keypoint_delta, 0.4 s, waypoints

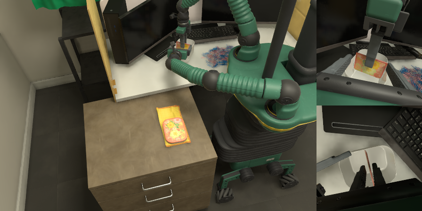R 71 1091 1413, 0 100 0, 44 0 90, 20. L 58 1081 1383, 25 29 92, 97 0 -26, 99. Base. Camera 1176, -6 76 65, 100 8 0

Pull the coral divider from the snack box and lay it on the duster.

R500500501509500518492500482 L500500500 B500500500
